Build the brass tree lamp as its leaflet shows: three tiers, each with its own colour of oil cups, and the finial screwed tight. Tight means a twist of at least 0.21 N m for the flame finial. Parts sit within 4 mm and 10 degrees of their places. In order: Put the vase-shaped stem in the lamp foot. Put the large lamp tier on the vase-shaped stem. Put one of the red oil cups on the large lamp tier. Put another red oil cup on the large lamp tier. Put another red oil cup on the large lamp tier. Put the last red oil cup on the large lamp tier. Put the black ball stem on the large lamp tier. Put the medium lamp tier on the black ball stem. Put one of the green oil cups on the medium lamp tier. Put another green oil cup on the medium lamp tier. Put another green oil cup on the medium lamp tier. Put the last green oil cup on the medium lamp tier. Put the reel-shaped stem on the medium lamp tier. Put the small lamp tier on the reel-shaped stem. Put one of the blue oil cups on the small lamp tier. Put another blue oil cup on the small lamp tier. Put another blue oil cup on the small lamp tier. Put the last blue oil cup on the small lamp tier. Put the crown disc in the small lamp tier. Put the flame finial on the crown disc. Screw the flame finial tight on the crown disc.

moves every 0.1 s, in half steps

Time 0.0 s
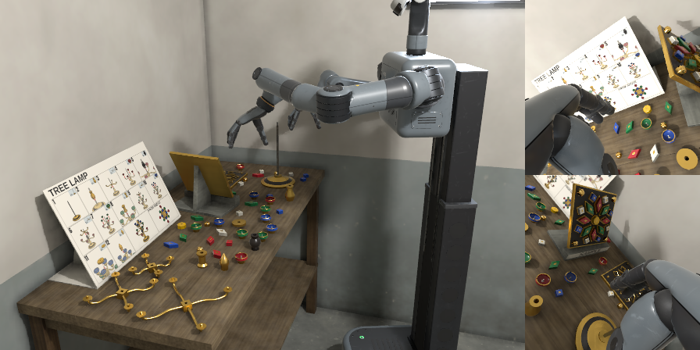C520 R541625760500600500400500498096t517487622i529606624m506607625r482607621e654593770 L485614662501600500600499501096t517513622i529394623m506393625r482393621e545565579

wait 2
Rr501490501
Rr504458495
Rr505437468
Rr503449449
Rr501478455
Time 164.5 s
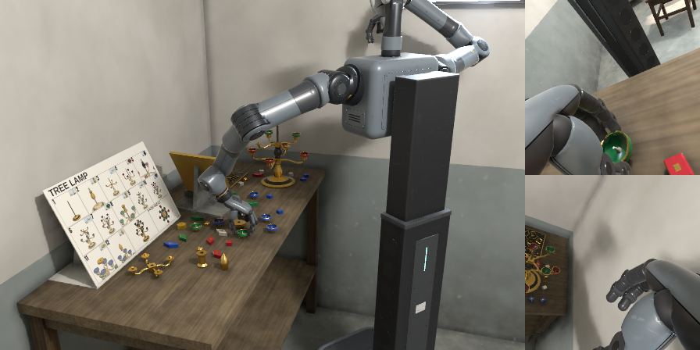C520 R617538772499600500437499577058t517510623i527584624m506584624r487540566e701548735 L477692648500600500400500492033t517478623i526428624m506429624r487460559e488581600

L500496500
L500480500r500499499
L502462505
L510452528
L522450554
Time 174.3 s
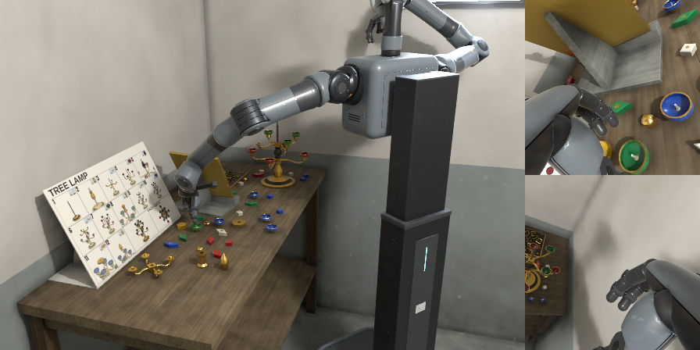C520 R617538772499600500437499577058t517510623i527584624m506584624r487540566e701548735 L433684664500600500519500402058t517490623i527416625m506416624r487460566e487577599

L506538501t500496500i500503500m500502500
L504536500t500491500i499509500m500508500
L502530501t500488500i499512500m500512500
L500520500t500489500i499511500m500512500
L502514501t500498500i500501500m500501500
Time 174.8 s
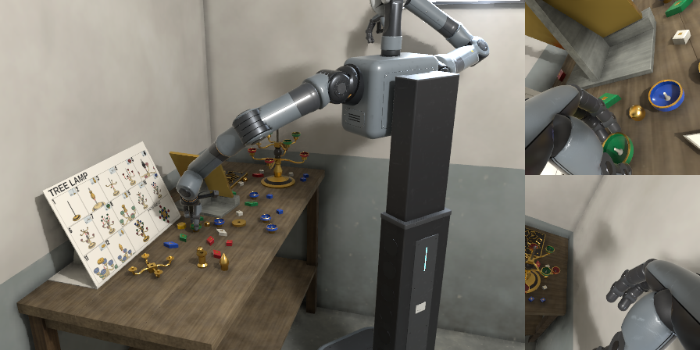C520 R617538772499600500437499577058t517510623i527584624m506584624r487540566e701548735 L433692664500600500519500402035t517480624i526428625m506428624r487460566e489585601

Lt500492498i500503499m500501499r500500498
L501504498t501485496i500506498m500504498r500500497
Lt501483496i499508498m500508498
Lt501484497i499510499m500510498r500500497
L500500500r500500497
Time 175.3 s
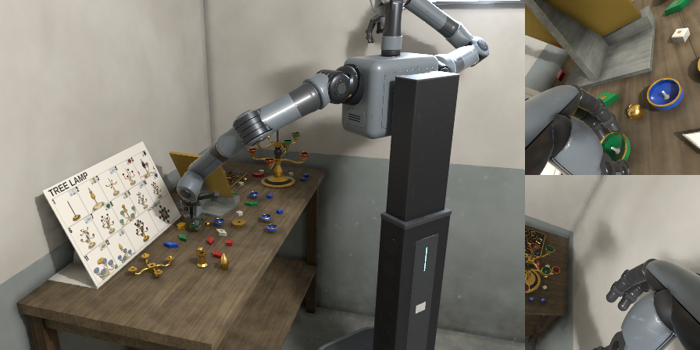C520 R617538772499600500437499577058t517510623i527584624m506584624r487540566e701548735 L433693664500600500519500402032t517477623i526429625m506428624r487460562e489586601

Li499510498
Lt502483496i499509498r500500497
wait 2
Li499508498r500499498
hold
L499502497
Lr500499499
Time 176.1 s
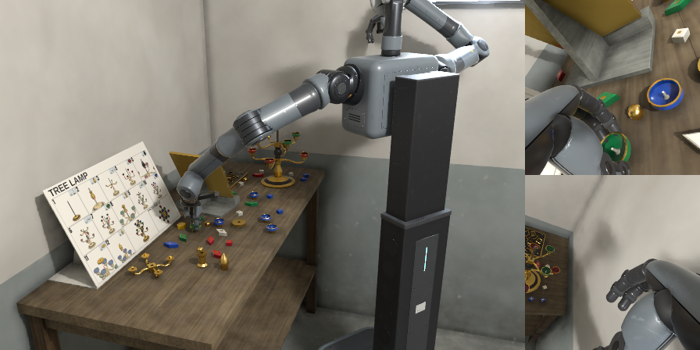C520 R617538772499600500437499577058t517510623i527584624m506584624r487540566e701548735 L433693664500600500519500402032t517477623i526430624m506428624r487459558e489586601

hold
hold
L500480500
L504456502
L520436508502502501500e490428479
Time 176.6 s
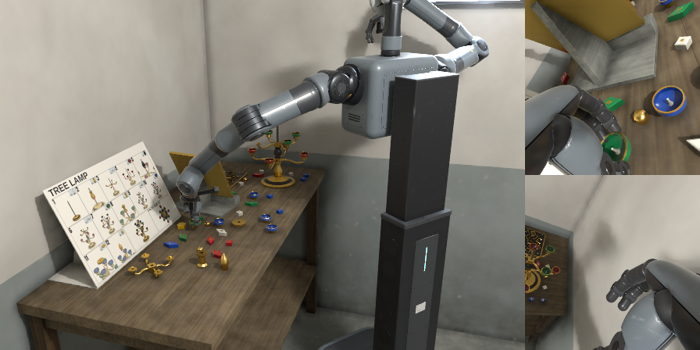C520 R617538772499600500437499577058t517510623i527584624m506584624r487540566e701548735 L434687664500600500519500402032t517477623i526430624m506428624r487458557e488581599

L544428511502506501500
L568428517500508500500
L585436523500510500500
L591440529500510500500
L586448529499508497500
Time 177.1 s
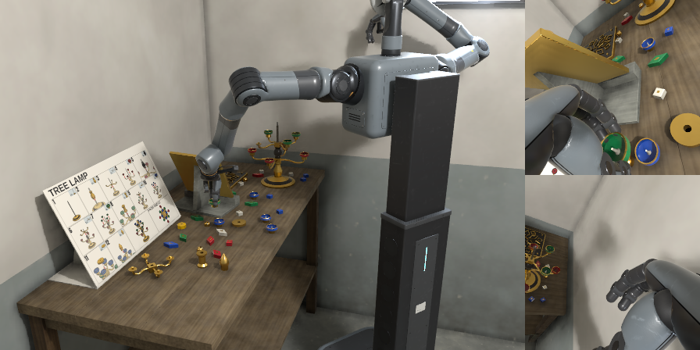C520 R617538772499600500437499577058t517510623i527584624m506584624r487540566e701548735 L454669669499600500512500401032t517477623i526430624m506428624r487458557e487555597

L559464526499506497500
L530480520
L512488515
L512490515500502500500
L521490520500504500500e505506487
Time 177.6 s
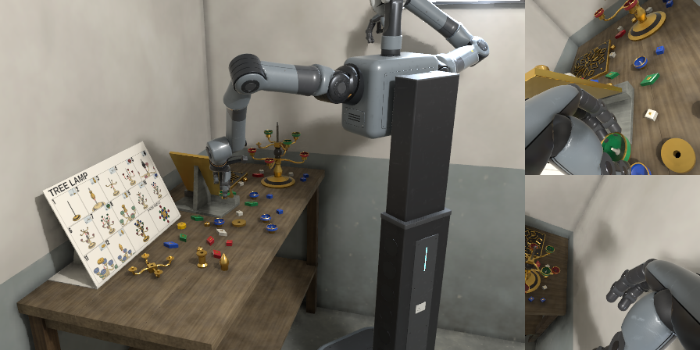C520 R617538772499600500437499577058t517510623i527584624m506584624r487540566e701548735 L461663674500600500508500400032t517477623i526430624m506428624r487458557e487546600

L523488521e506512480
L523488516e505510482
L515484519502502501500e505504489
L518484523e503506495
L525472551502504501500
